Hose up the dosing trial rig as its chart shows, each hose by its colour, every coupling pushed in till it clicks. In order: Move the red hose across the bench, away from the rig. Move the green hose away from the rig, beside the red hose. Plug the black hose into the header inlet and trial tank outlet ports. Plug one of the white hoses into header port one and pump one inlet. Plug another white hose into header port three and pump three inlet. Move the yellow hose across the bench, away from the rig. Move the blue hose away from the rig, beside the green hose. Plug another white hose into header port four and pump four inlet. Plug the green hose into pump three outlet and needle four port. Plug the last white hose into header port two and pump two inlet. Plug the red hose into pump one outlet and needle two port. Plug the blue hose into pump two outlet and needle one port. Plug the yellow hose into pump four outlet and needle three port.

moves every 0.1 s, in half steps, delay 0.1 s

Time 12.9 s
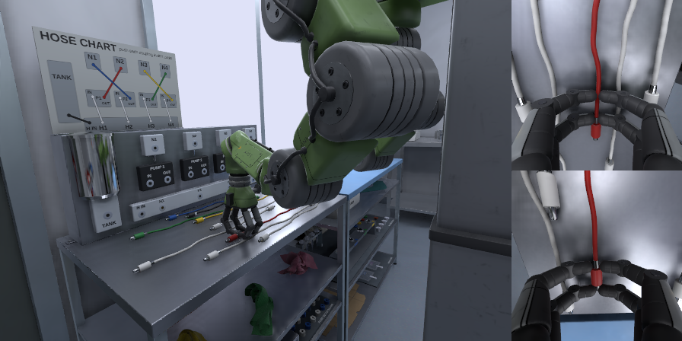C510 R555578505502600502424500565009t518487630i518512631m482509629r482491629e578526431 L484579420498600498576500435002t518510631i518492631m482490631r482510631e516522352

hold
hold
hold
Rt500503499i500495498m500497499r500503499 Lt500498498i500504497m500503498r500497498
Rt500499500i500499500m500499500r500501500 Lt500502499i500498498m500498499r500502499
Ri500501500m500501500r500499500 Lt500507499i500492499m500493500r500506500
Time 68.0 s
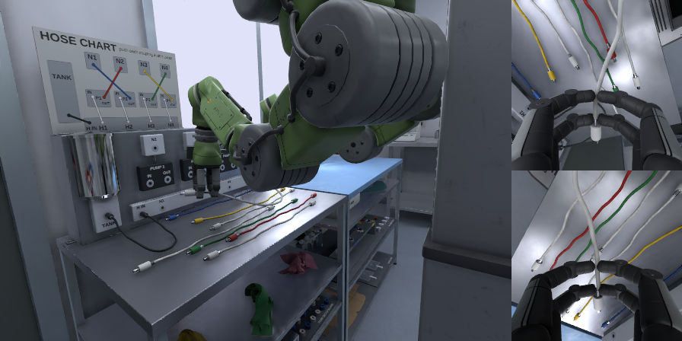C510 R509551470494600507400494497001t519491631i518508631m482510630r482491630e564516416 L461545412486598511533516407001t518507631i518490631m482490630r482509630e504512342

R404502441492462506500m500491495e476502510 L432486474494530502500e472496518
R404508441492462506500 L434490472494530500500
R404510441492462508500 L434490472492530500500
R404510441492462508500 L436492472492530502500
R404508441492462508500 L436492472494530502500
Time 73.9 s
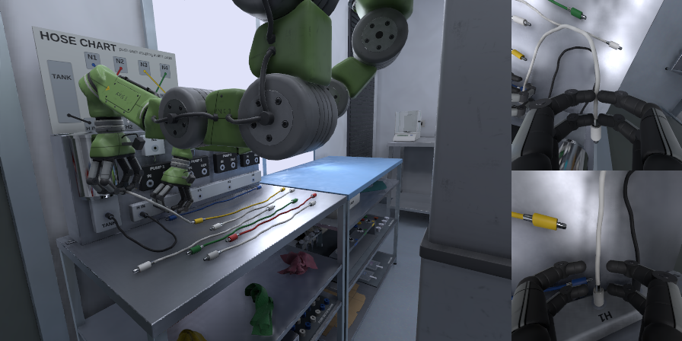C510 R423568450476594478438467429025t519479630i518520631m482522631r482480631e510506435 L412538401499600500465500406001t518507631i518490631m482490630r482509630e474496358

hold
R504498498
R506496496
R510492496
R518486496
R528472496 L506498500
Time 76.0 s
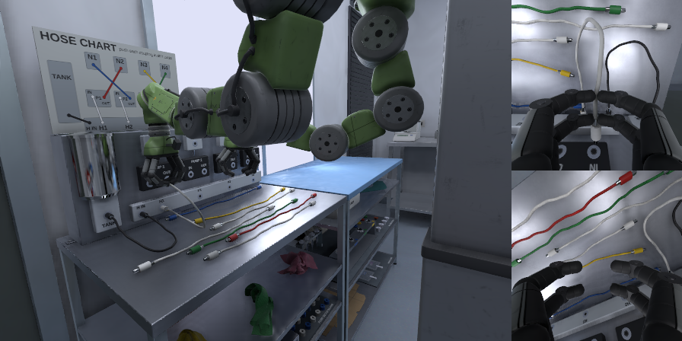C510 R481542457491599506408494462036t519474630i518526631m482526631r482474631e548515422 L428543437502600497435499424001t518507631i518491631m482490630r482509630e474494378

L488510506
L494502502
hold
L502498498
hold
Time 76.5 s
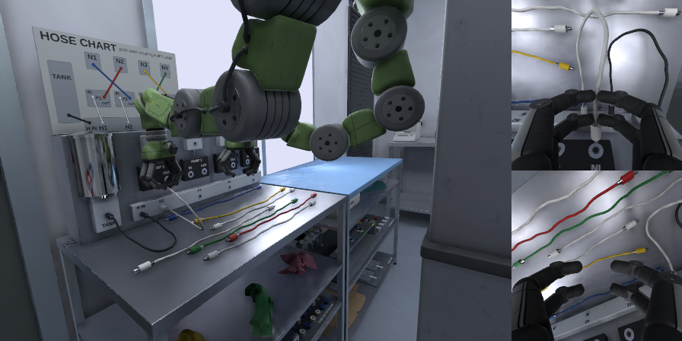C510 R482542457492599507407495463036t519474630i518526631m482526631r482474631e548515422 L425546439502600498435500424001t518507631i518491631m482490630r482509630e472494381

hold
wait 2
R500498498
hold
L500496498
R502500498 L500498498
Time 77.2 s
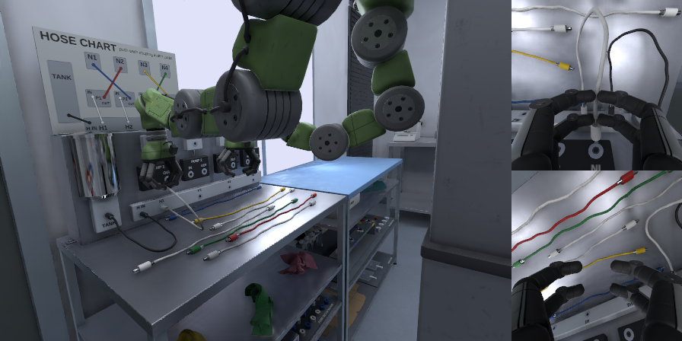C510 R481542457492599507407495463036t519474630i518526631m482526631r482474631e548515422 L425546439502600498435500424001t518507631i518491631m482490630r482509630e472494380

hold
hold
hold
L494496504502500502500
L486496510504500504500
L482496512
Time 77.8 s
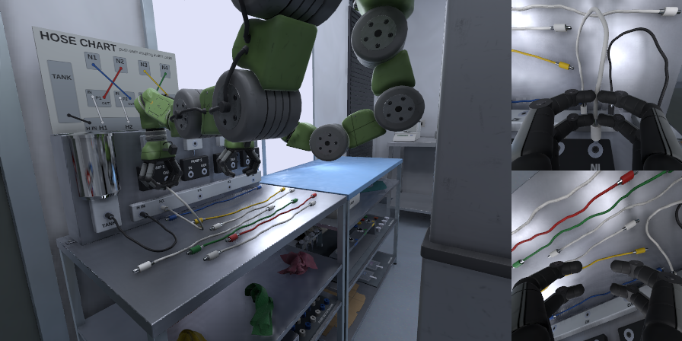C510 R481542457492599507407495463036t519474630i518526631m482526631r482474631e548515422 L424546440502600499435500424001t518507631i518491631m482490630r482509630e471494381

L484496512e486500514
Re500492500 L490498508e488502512
L494498504502500502500e494500506
R500498498 L494494504
hold
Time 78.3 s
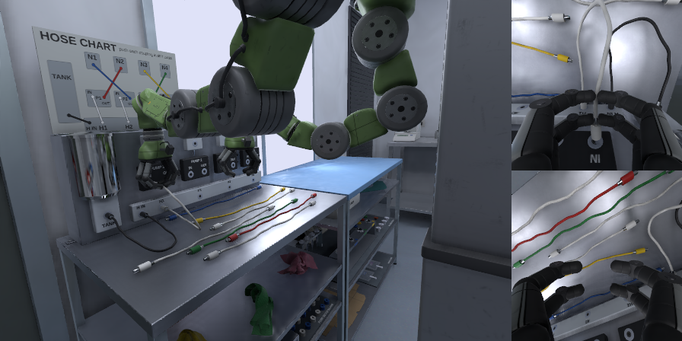C510 R482542457492599507407495463036t519474630i518526631m482526631r482474631e548514421 L421546442500600500435500424001t518508631i518491631m482490630r482509630e469494383

hold
hold
L494496504
hold
L490494506
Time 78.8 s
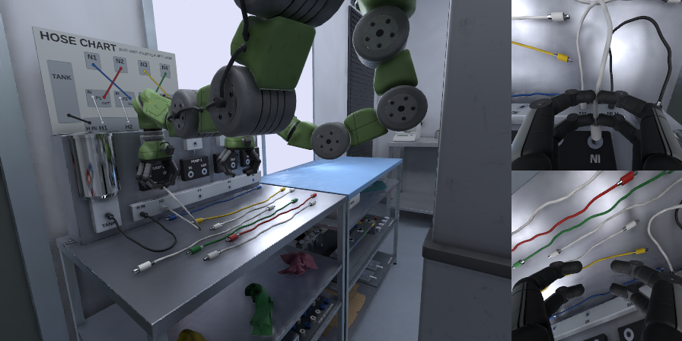C510 R482542457492599507407495463036t519474630i518526631m482526631r482474631e548514421 L421546442500600500435500424001t518508631i518491631m482490630r482509630e469494383

L488494510
hold
L488494508
hold
hold
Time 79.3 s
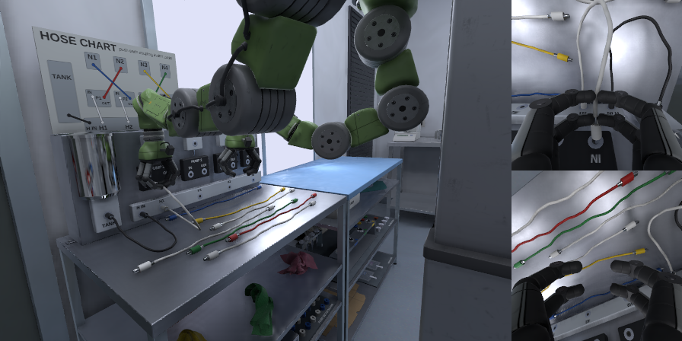C510 R482541456492599507407495463036t519474630i518526631m482526631r482474631e548514421 L421546442500600500434500424001t518508631i518491631m482490630r482509630e469494383

hold
hold
L504494498
L516496486
L520502482
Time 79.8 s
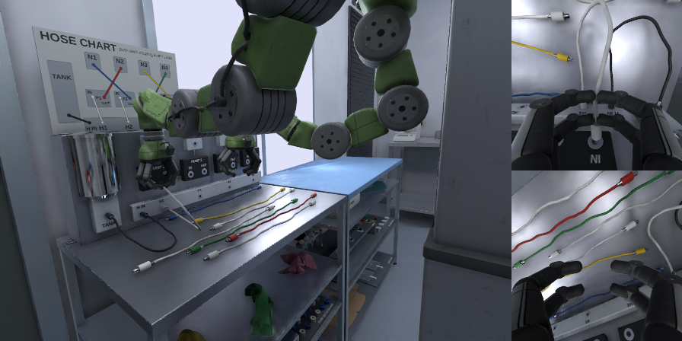C510 R482541456492599507407495463036t519474630i518526631m482526631r482474631e548514421 L421546442500600500435500424001t518507631i518491631m482490630r482509630e469494383

L520500484
L516496490t500496497i500507496m500506497r500494497
L510496494t500497498i500505497m500504498r500496498
Lm500504499
hold
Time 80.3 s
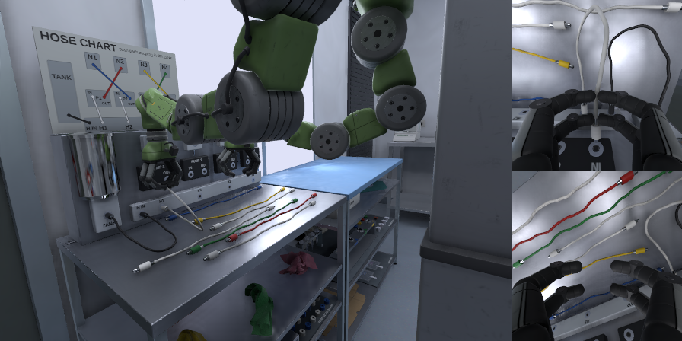C510 R481542457492599507407495463036t519474630i518526631m482526631r482474631e548514421 L425546440500600501435500424001t518508631i518491631m482490630r482509631e472497379

hold
hold
hold
L494496504
L486494512
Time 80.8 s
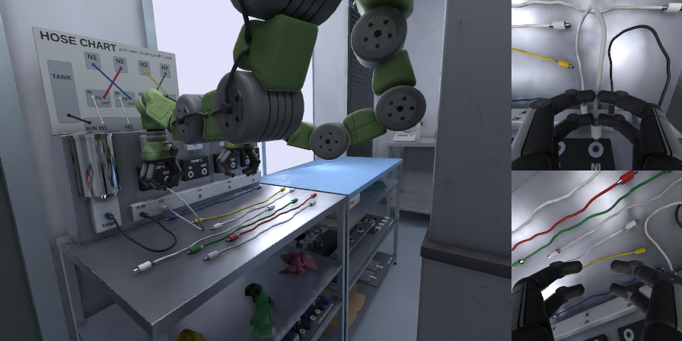C510 R481542457492599506407495463036t519474630i518526631m482526631r482474631e548514421 L424546440500600500435500424001t518508631i518491631m482489631r482509631e472496380

L484496514
L486498512
L490498508
L492498504m500505498
Li500506497m500506497r500494497
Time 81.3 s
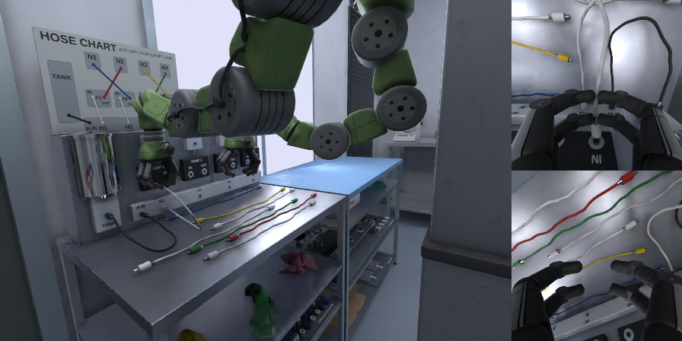C510 R481542457492599507407495463036t519474630i518526631m482526631r482474631e548514421 L421546442500600500435500424001t518508631i518491631m482489631r482509631e469494383

L494498506t500495497i500507496
Li500508496m500507496r500493496
Lt500494496i500509495m500508496r500492495
Li500510494m500509495r500491495
L502496500
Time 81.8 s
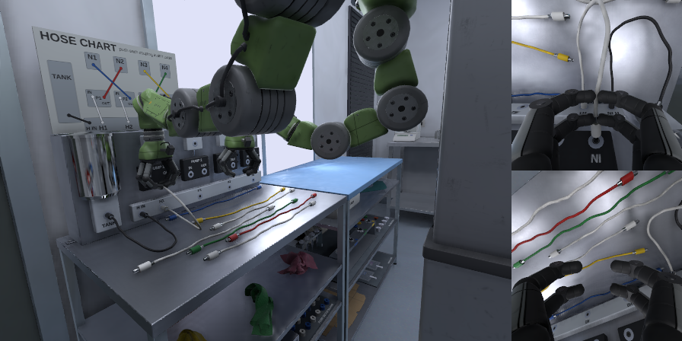C510 R482542456492599507407495463036t519474630i518526631m482526631r482474631e548514421 L421546442500600500435500424001t518508631i518491631m482490630r482509630e469494383

L512494492
L518496486
L520496484
L516496486t500496497i500507496m500506497r500494497
Lt500496498i500506497m500505498r500495498
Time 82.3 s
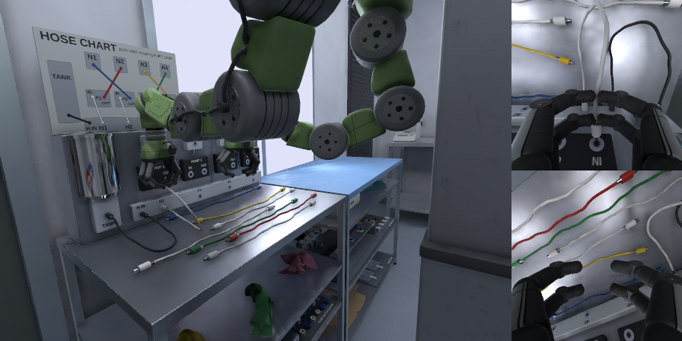C510 R481542457492600506407495463036t519474630i518526631m482526631r482474631e548514421 L423546441500600501435500424001t518508631i518491631m482490630r482509630e472495380

L506498496
hold
Lr500495497
hold
hold
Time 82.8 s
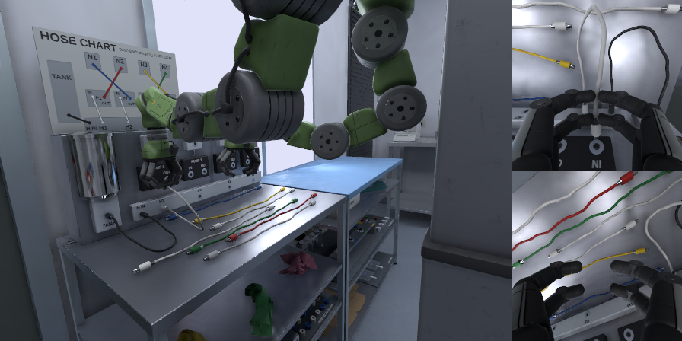C510 R481542457492599507407495463036t519474630i518526631m482526631r482474631e548514421 L425545440500600500435500424001t518508631i518491631m482490631r482509631e472496380

L502498498
hold
hold
L496498502506500506500
L488498508510500514500
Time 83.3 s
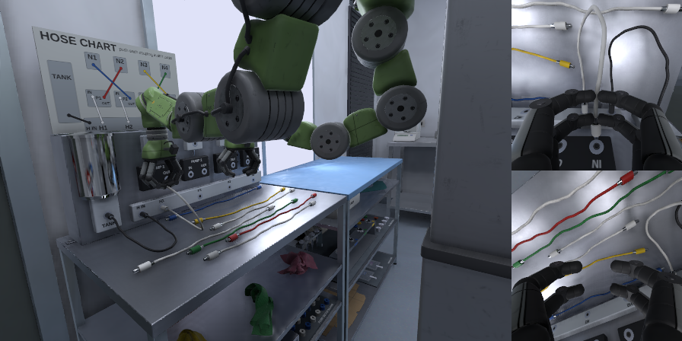C510 R481542457492599507407495463036t519474630i518526631m482526631r482474631e548514421 L425545440500600500435500424001t518508631i518491631m482490631r482509630e472496380

L484498512508500512500
L486498512
L490498508
L494500506
hold
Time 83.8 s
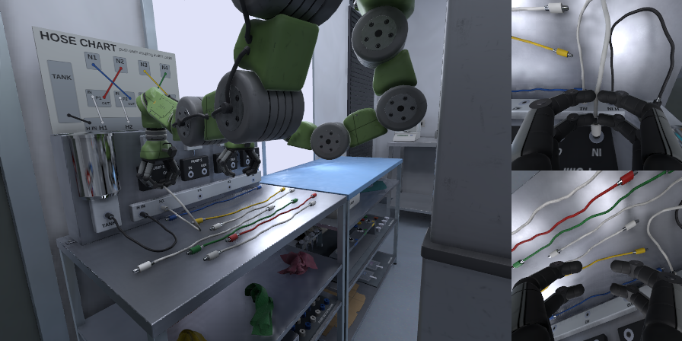C510 R481542457492599507407495463036t519474630i518526631m482526631r482474631e548514421 L421545443493600505435500424001t518508631i518491631m482490631r482509630e472497380

hold
hold
L492498504
L486498508
L488498508
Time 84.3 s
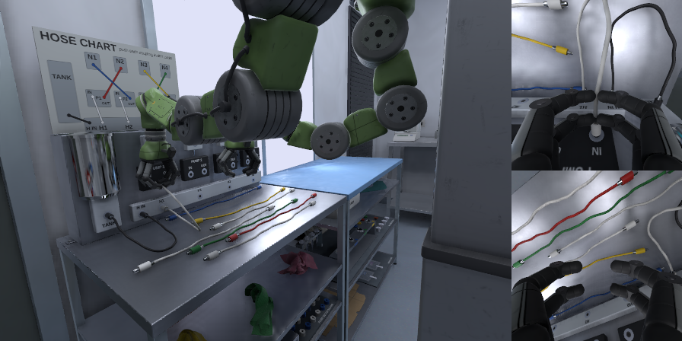C510 R481542457492599507407495463036t519474630i518526631m482526631r482474631e548514421 L420545444493600505435500424001t518508631i518491631m482490630r482509630e472497381

L490496510t500495497i500507496m500506497r500494497
hold
Li500508495m500507496r500493496
Lt500494497i500509495m500508496r500492496
Lt500493496i500510494m500509495r500491495
hold
Lt500498497i500505496m500505497r500496497
L496496504t500506499i500496498m500496499r500505499
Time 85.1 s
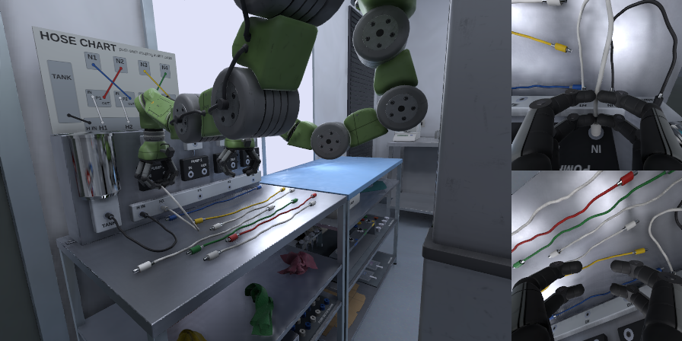C510 R482542456492599507407495463036t519474630i518526631m482526631r482474631e548514421 L419546444493600505435499424001t518508631i518491631m482490630r482509630e470496382

Lt500512500i500490499m500491500r500511500
Lt500512501i500489500m500490501r500511501
Li500492501m500491501r500512502
Lt500502500m500496501r500511503
Lm500499500r500511503
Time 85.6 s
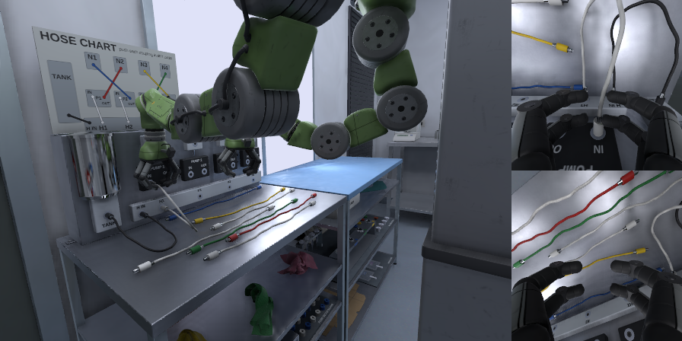C510 R482542457492599507407495463036t519474630i518526631m482526631r482474631e548514421 L419546445493600505434500424024t518521631i518480630m482480630r482516629e470496382

hold
Lr500501501
Lr500496500
L508496496
L508496494
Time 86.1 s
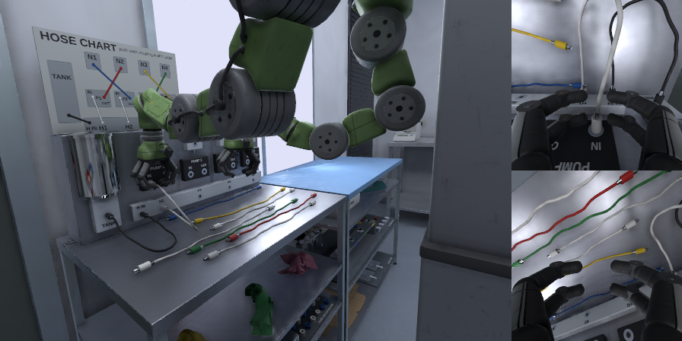C510 R481542457492599507407495463036t519474630i518526631m482526631r482474631e548514421 L418546445493600505435500424024t518520631i518480630m482480631r482522631e470496382

L508492492
L510484490500498500500
R500500496500504500500 L516474480500494500500
R502502490500510500500 L520470462500488498500t500503500i500497500m500497500r500503499
R504506478498518502500 L526482434498474494500t500506500i500494500m500494500r500506499
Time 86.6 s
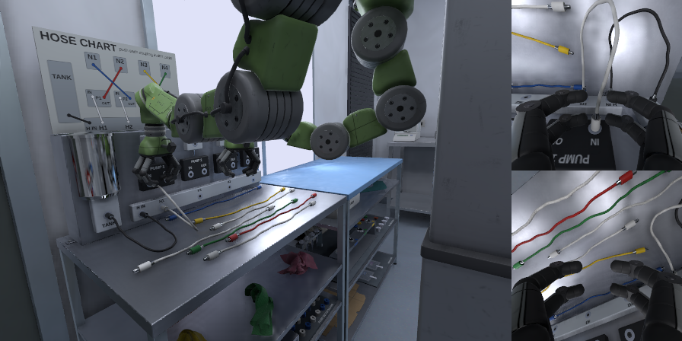C510 R481542456492599507406495465036t519474630i518526631m482526631r482474631e548514421 L421541442493600506437500422024t518520631i518480630m482480630r482520631e472496380

R506510470498528502500 L527498410496460492500r500505500
R506514464498534502500 L527510394496452492500
R504518460498536502500 L523514386496448492500
R502518458496536502500 L515518384494448492500
R500518458496536502500 L507522386496448492500
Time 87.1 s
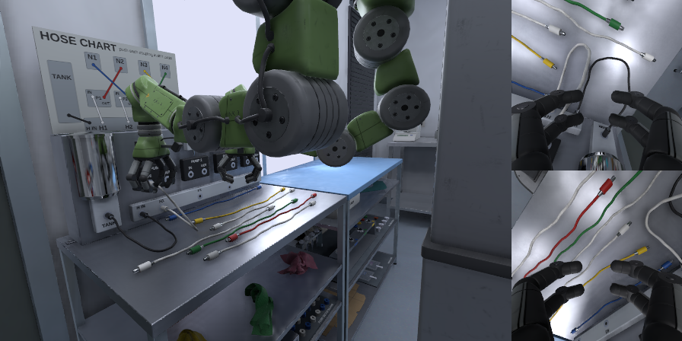C510 R482545449492599507401493490036t519474630i518526631m482526631r482474631e551518418 L427542419496600503468501405036t518526631i518474630m482474631r482525631e481499363

R498522458496534500500 L495528388498448494500e522518442
R494524456496534498500 L485532390498450496500e516532450
R494524454496534498500e496504496 L479532388498452498500e514532456
R494522454496532498500 L477530386498452498500
R496524454494532498500 L477530388498452500500
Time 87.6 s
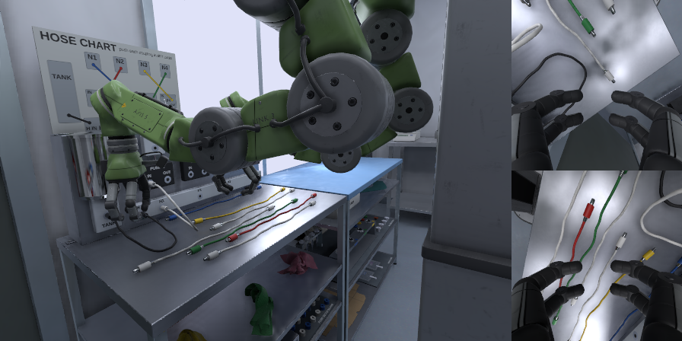C510 R481552436496600506404494526036t519474630i518526631m482526631r482474631e552521415 L424550386500600501519501402036t518526631i518474630m482474631r482525631e488506347

R496524454494534498500 L477532388496454500500
R496524454494534498500 L479532388498454500500
R496524454496532498500 L479530388498452500500
R496524456496532498500 L479530392498454500500
R496522460496530498500 L481528402498458500500
